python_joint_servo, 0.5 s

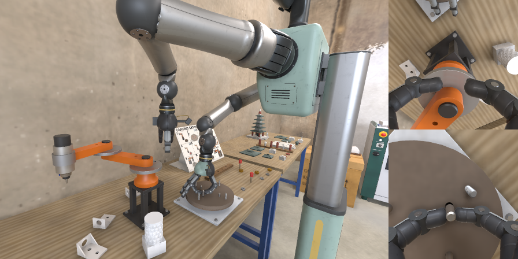R joints 62 -11 -108 78 -59 -19 123, 308 192 60, -9 20 -97, 63 77 10, 5, tips 0 -15 129, 23 89 140, 0 8 130, -23 89 140. L joints 109 68 -120 129 -76 -2 109, 390 330 273, 0 0 -100, -77 64 0, 23, tips 0 22 129, 23 -102 129, 0 -19 131, -23 -102 129. Torso joints 884. Base. Camera -128 801 496, 62 -76 -19, -77 -64 4
right.servo_j([1.074, -0.188, -1.888, 1.355, -1.034, -0.329, 2.150])
right.gripper.move(0.005)
right.move_thumb(0.000, -0.015, 0.129)
right.move_index(0.023, 0.089, 0.140)
right.move_middle(0.000, 0.008, 0.130)
right.move_ring(-0.023, 0.089, 0.140)
left.servo_j([1.904, 1.187, -2.097, 2.249, -1.322, -0.042, 1.902])
left.gripper.move(0.023)
left.move_thumb(0.000, 0.022, 0.129)
left.move_index(0.023, -0.102, 0.129)
left.move_middle(0.000, -0.019, 0.131)
left.move_ring(-0.023, -0.102, 0.129)
torso.move(0.884)
base.move(0.000, 0.000, 0.000)

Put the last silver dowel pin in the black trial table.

right.servo_j([1.054, -0.194, -1.903, 1.322, -1.010, -0.329, 2.123])
right.gripper.move(0.000)
right.move_thumb(0.000, -0.012, 0.127)
right.move_middle(0.000, 0.004, 0.129)
left.move_thumb(0.000, 0.021, 0.129)
left.move_middle(0.000, -0.020, 0.131)
left.move_ring(-0.023, -0.102, 0.130)
